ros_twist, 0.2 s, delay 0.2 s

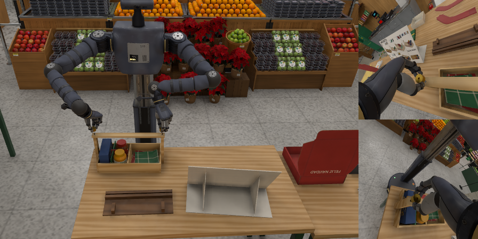R 455 -225 245, 0 0 -100, -95 31 0, 19, tips 14 28 124, 24 62 125, 6 62 124, -10 43 56, -22 42 51. L 450 143 243, 0 0 -100, -86 -50 0, 19, tips 16 -30 124, 24 -63 125, 6 -64 125, -10 -43 56, -22 -42 51. Base. Camera 1832 193 1231, -83 3 -56, 1 100 2

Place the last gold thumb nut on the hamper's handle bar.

right_twist: {linear: {x: -0.001, y: -0.001, z: -0.003}, angular: {x: 0.00, y: 0.03, z: 0.14}}
right_gripper: {position: 0.004}
right_thumb: {thumb_x: 0.000, thumb_y: 0.000, thumb_z: 0.000}
right_index: {index_x: 0.000, index_y: 0.000, index_z: 0.000}
right_middle: {middle_x: 0.000, middle_y: 0.000, middle_z: 0.000}
right_ring: {ring_x: 0.000, ring_y: 0.000, ring_z: 0.000}
right_little: {little_x: 0.000, little_y: 0.000, little_z: 0.000}
left_twist: {linear: {x: 0.001, y: 0.003, z: -0.004}, angular: {x: -0.01, y: 0.00, z: 0.10}}
left_gripper: {position: 0.004}
left_thumb: {thumb_x: 0.000, thumb_y: 0.000, thumb_z: 0.000}
left_index: {index_x: 0.000, index_y: 0.000, index_z: 0.000}
left_middle: {middle_x: 0.000, middle_y: 0.000, middle_z: 0.000}
left_ring: {ring_x: 0.000, ring_y: 0.000, ring_z: 0.000}
left_little: {little_x: 0.000, little_y: 0.000, little_z: 0.000}
cmd_vel: {linear: {x: 0.000, y: 0.000}, angular: {z: 0.00}}
